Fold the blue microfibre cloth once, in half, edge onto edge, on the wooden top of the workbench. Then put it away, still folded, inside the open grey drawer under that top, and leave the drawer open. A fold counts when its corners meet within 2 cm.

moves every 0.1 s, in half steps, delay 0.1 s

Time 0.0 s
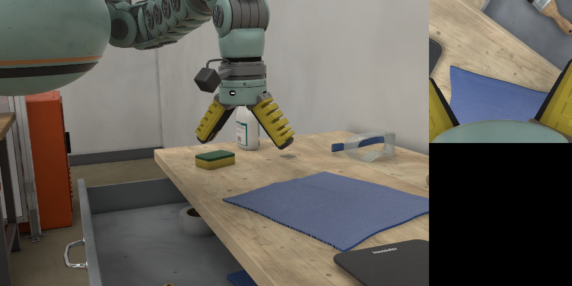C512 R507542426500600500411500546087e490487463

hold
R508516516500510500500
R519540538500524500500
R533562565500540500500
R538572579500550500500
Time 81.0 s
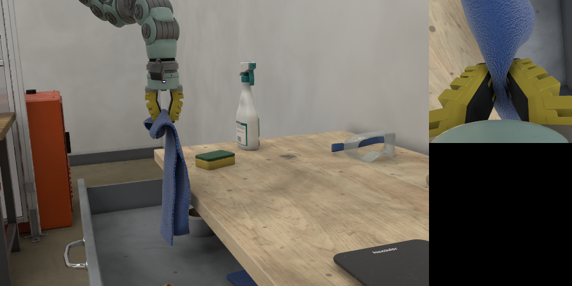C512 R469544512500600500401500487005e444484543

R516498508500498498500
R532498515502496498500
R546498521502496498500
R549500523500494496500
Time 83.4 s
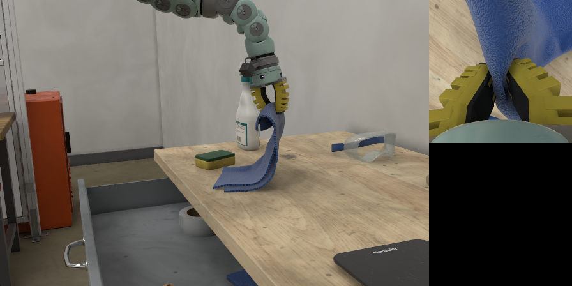C512 R533545527520597487414524545005e483480537

R532502487500540494500
R530500487500538494500
R518500492500526494500
hold
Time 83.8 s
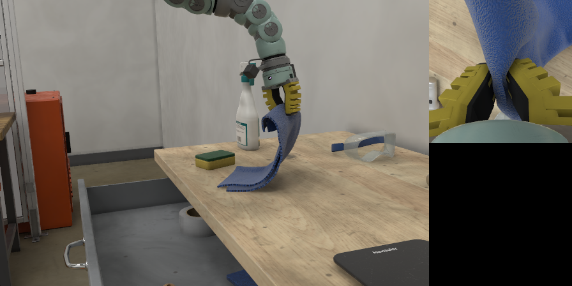C512 R539545525520596482428527564005e490478533

hold
hold
hold
hold
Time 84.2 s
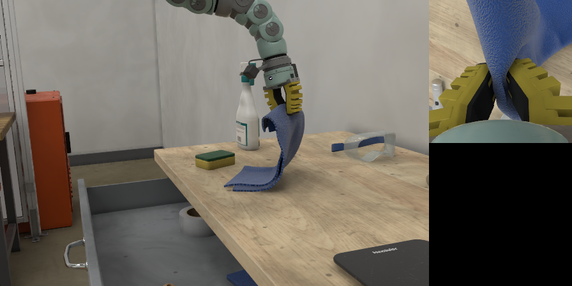C512 R539545525521596482429528565005e490478533

R500500500500502500500
hold
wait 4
R500498500
hold
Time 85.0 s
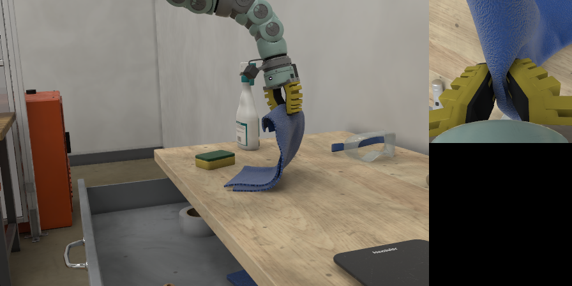C512 R538545525520596482429527565005e490478533

Re498502502
Re498508506
Re494514510
R502498500e494516514
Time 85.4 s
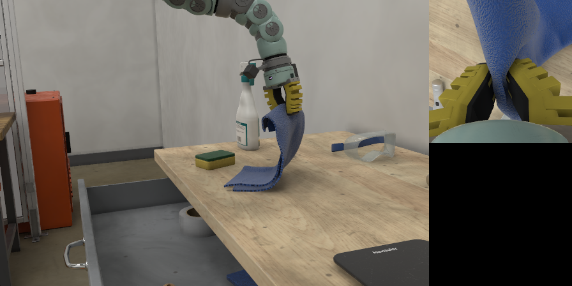C512 R539545525521596482429528565005e489480534

Re496518514
hold
Re496522514
Re494526518
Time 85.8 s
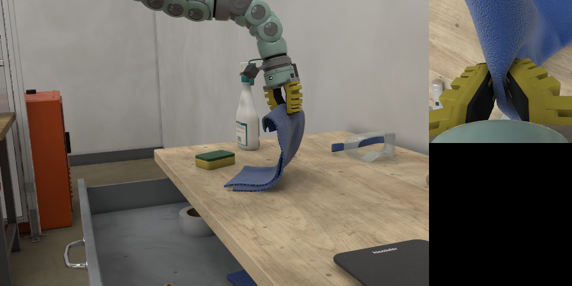C512 R539544524520596482429527565005e488483537

hold
Re498522512
R504496500498500500500e500526514
Re500532518
